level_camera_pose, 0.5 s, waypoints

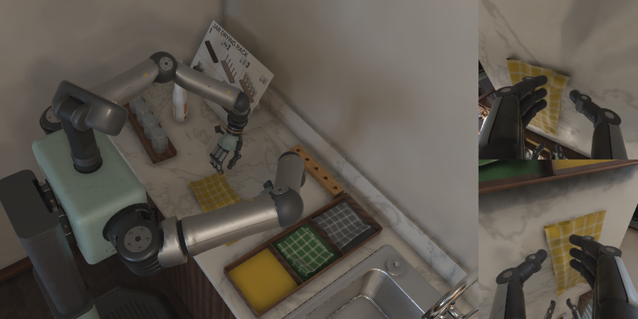R 166 1360 901, -39 92 0, -80 -34 -49, 36, tips 0 -27 145, 23 26 147, 0 26 146, -23 26 147. L 46 1365 1112, -19 92 -35, 80 35 49, 36, tips 0 27 145, 23 -26 147, 0 -26 147, -23 -26 147. Base. Camera 2320, 6 76 64, 100 -8 0
R542840475461592500420466451036t500500500i500500500m500500500r500500500 L512841528481592465580535549036t500500500i500500500m500500500r500500500 B500500500

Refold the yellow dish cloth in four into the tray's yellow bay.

R542837476463593502419469451036 L512838528484593467581532549036
